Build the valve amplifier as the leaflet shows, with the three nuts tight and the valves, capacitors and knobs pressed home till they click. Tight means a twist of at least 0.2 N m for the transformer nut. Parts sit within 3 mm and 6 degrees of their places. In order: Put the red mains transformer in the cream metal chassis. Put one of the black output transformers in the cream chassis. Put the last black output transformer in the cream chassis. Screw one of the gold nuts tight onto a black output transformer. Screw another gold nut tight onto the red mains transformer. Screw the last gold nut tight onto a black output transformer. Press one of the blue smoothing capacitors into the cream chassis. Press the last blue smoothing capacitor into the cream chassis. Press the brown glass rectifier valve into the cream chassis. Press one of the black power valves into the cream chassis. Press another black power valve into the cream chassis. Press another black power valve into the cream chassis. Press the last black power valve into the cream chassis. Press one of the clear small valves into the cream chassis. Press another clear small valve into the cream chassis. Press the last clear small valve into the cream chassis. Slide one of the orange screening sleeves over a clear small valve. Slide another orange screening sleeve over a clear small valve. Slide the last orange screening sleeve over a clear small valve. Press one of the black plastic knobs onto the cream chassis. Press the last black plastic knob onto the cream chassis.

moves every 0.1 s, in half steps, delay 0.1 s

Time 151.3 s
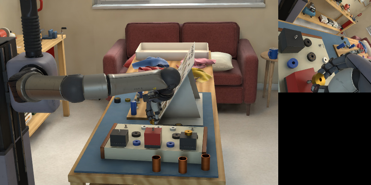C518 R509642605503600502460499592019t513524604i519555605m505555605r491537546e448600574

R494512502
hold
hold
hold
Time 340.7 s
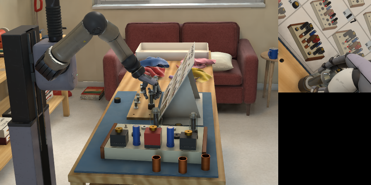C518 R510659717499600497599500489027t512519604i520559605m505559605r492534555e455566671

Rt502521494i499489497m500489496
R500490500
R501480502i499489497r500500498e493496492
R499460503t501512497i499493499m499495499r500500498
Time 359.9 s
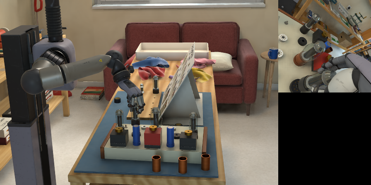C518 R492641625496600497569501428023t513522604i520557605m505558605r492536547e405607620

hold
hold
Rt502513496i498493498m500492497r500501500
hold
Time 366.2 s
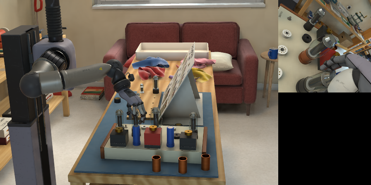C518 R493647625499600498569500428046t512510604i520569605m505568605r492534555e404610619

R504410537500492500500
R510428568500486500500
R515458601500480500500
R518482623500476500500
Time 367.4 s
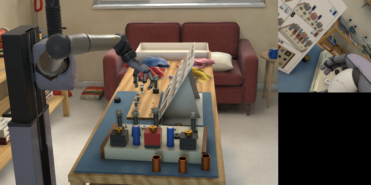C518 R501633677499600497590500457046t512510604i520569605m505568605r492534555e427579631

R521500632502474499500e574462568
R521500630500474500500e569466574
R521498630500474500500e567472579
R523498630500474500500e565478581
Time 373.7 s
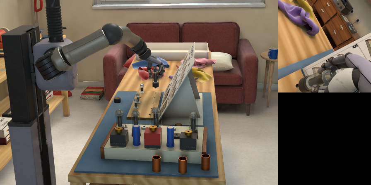C518 R517650771501600497598500521022t512522604i521557605m505557605r492535548e469583700

R468434399500528500500e471442419
R467444382500530500500e464446407
R466450374498530501500e458452400
R472460368498530501500e455464399
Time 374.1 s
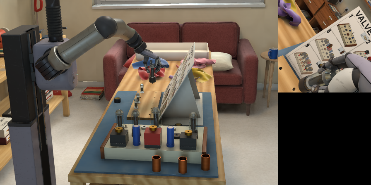C518 R512639754501600497600499505022t512522604i521557605m505557605r492536547e464573686

R482468367499530503500e454474401
R492480363500530500500e455486403
R498490361498530501500e455496405
R502496362498530501500
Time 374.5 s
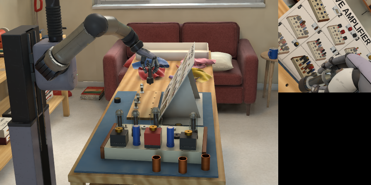C518 R509634730501600498599499487022t512522604i521557605m505557605r492536547e456568669

R506498363498530501500
R507498365500530500500
R507498365500530500500e450520422
R506498363500530500500e449528424
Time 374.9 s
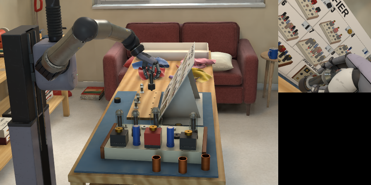C518 R510633706500600497595499470022t512522604i521557605m505557605r492536547e448569654

R508500360498530501500e449532429
R510500361498528501500e449532437
R511500363498530501500e454532444
R512498365500530500500
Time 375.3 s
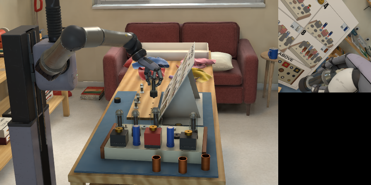C518 R511634681499600498588499453022t512522604i521557605m505557605r492536547e439574641

R513498365498530501500
R518498365498530501500
R524498370498530501500
R532498371499530498500e492524484
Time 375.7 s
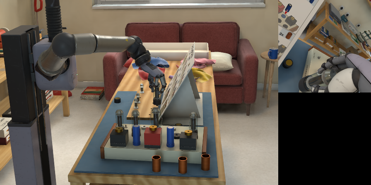C518 R514633658499600498579500438022t512522604i521557605m505557605r492536547e432579633

R539496373499528498500e506520492
R546498373497528499500e519518500
R551500375498530501500e530512509
R551510383498528501500
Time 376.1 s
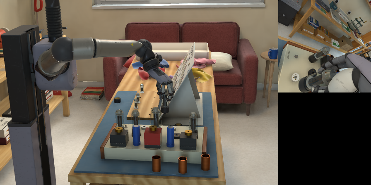C518 R521633635498600498567500426022t512522604i521557605m505557605r492536547e431582631

R548522397499526498500
R532540432499518498500
R517550469
R504540494
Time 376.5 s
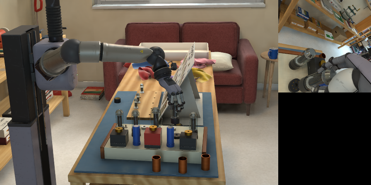C518 R528638618498600499555500417022t512522604i521557605m505557605r492536547e439585634

hold
hold
hold
hold
hold
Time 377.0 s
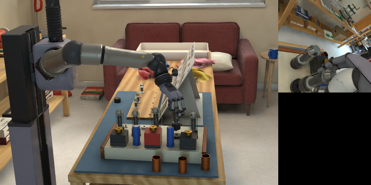C518 R528642618498600498555499417022t512522604i521557605m505557605r492536547e440586634

hold
R498496507
hold
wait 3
R503506501
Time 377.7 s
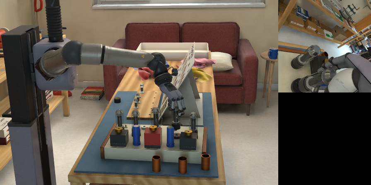C518 R528642619498600498555499417022t512522604i521557605m505557605r492536547e440586634

R503514501
R502518499
R500516500t503519494i497489497
R498510501
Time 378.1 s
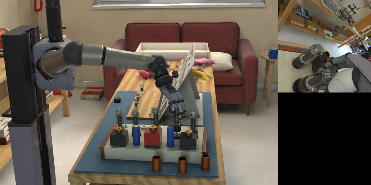C518 R529645618498600498555500417022t512522604i521557605m505557605r492536547e441587634

R499504503
R499500503
hold
hold
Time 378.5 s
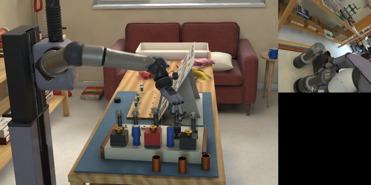C518 R529646618498600498555499417022t513522604i519557605m505557605r492536547e441587634

R499502503
R501506502
R501512504
R501512504
R499510503
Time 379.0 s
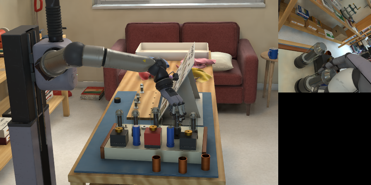C518 R529647618498600498555499417022t513522604i519557605m505557605r492536547e441587634

hold
Rt501520493i499490497
hold
hold
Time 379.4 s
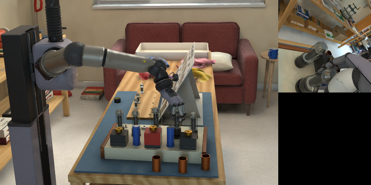C518 R529648619499600498555499417022t513522604i519557605m505557604r492536547e441588634

R499512503t501523492i499488497m500490496
R498520501t502530487i498484495m500486494
R498526501t503531487i498483495m500485494
R497530499i498484495e503516495
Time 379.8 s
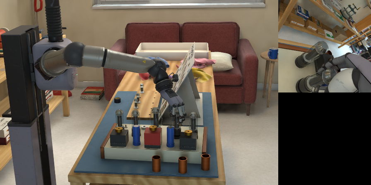C518 R529648619499600498555499417021t512523604i520557605m505557604r492536547e442588634

Rt504530487
Rt504529488i498485495m500486494
R498520501t504527489i498486496m500486495
Rt503526490m500487495
Rt504526490i498487496
Rt504525490
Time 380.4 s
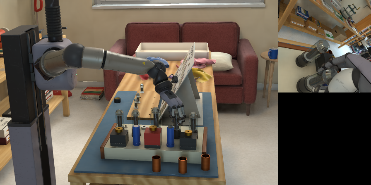C518 R529649618500600498555498417022t512523604i520557605m506557604r492536547e441589634

R500510500
R500500500t503525491m499488496
R500498500i498488497
R498500501
Rt503525491
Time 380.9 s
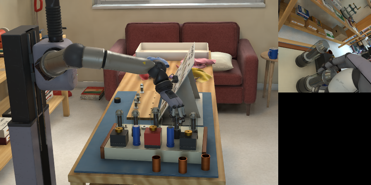C518 R529649618499600498555499417022t512522604i520557605m505557605r492536547e441589634

hold
Rt503523491m500489496
Rt502517494i499491497m500492497
Rt501506498i500497499m500497499
Rt500499500i500501500m500501500
Rt500498500i500502500m500502500
Rt500498500i499503500m500503500
Rt500497500i499504500m500504500
Rt500491500i499508500m500507500r500499504
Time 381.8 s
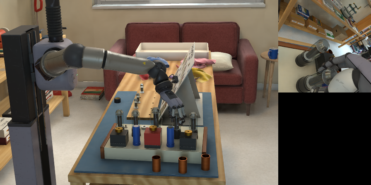C518 R529649618498600498555499417028t512519604i520560605m505560605r492536547e441589634

Rt500493500i500505500r500498505
Rr500498505
Rr500499504
Rr500500503
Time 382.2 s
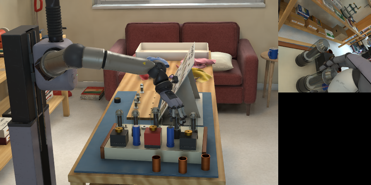C518 R529650618498600498555499417041t512512604i520566605m505566605r492534552e441589634

hold
R498492501t501500501m501500501r500500501
R498470501r500500501
R497442503
R497412509500498500500
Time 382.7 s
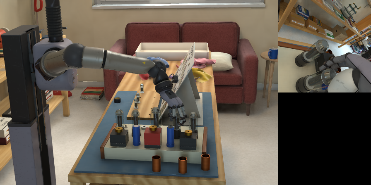C518 R529648618498600498555500417041t513512605i520566605m505566605r492534555e441588634

R492396522500494500500e484470503
R482408553500488500500e474472498
R467436585500482500500
R459468611500478500500
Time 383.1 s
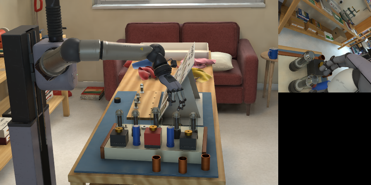C518 R528633621498600498558500418041t513512605i520566605m506566606r492534555e438583634

R455486623501478502500
R454496625501478502500
R454500625499478503500e488488502
R454502625500478500500
